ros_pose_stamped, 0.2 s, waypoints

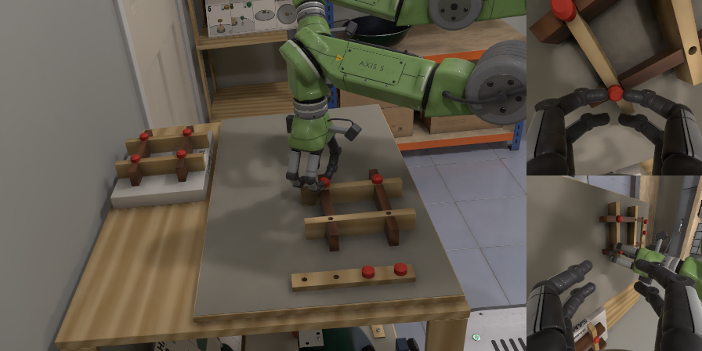R 501 -200 183, 0 71 -71, 0 71 71, 57, tips 18 -37 146, 18 37 146, -18 37 147, -18 -37 147. L 529 -58 53, 0 0 -100, 51 86 0, 16, tips 18 17 132, 18 -16 131, -18 -13 130, -18 13 130. Base. Camera 575 781 606, 5 -85 -53, -99 1 -11
right_pose: {position: {x: 0.5015, y: -0.2002, z: 0.1826}, orientation: {x: -0.002, y: -0.924, z: -0.382, w: 0.001}}
right_gripper: {position: 0.0573}
right_thumb: {thumb_x: 0.0184, thumb_y: -0.0368, thumb_z: 0.1461}
right_index: {index_x: 0.0184, index_y: 0.0365, index_z: 0.1465}
right_middle: {middle_x: -0.0184, middle_y: 0.0371, middle_z: 0.1467}
right_ring: {ring_x: -0.0184, ring_y: -0.0368, ring_z: 0.1467}
left_pose: {position: {x: 0.5292, y: -0.0578, z: 0.0532}, orientation: {x: -0.267, y: -0.964, z: 0.001, w: 0.000}}
left_gripper: {position: 0.0164}
left_thumb: {thumb_x: 0.0182, thumb_y: 0.0168, thumb_z: 0.1315}
left_index: {index_x: 0.0184, index_y: -0.0155, index_z: 0.1307}
left_middle: {middle_x: -0.0184, middle_y: -0.0131, middle_z: 0.1302}
left_ring: {ring_x: -0.0184, ring_y: 0.0135, ring_z: 0.1302}
base: {forward: 0.0000, left: 0.0000, turn_left: 0.000}

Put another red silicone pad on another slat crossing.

right_pose: {position: {x: 0.5014, y: -0.2001, z: 0.1827}, orientation: {x: -0.002, y: -0.924, z: -0.382, w: 0.001}}
right_gripper: {position: 0.0581}
right_thumb: {thumb_x: 0.0184, thumb_y: -0.0370, thumb_z: 0.1462}
right_index: {index_x: 0.0184, index_y: 0.0369, index_z: 0.1465}
right_middle: {middle_x: -0.0184, middle_y: 0.0375, middle_z: 0.1468}
right_ring: {ring_x: -0.0184, ring_y: -0.0378, ring_z: 0.1467}
left_pose: {position: {x: 0.5292, y: -0.0586, z: 0.0519}, orientation: {x: -0.267, y: -0.964, z: 0.001, w: 0.000}}
left_gripper: {position: 0.0143}
left_thumb: {thumb_x: 0.0182, thumb_y: 0.0156, thumb_z: 0.1312}
left_index: {index_x: 0.0184, index_y: -0.0145, index_z: 0.1307}
left_middle: {middle_x: -0.0184, middle_y: -0.0128, middle_z: 0.1302}
left_ring: {ring_x: -0.0184, ring_y: 0.0138, ring_z: 0.1302}
base: {forward: 0.0001, left: 0.0002, turn_left: 0.000}
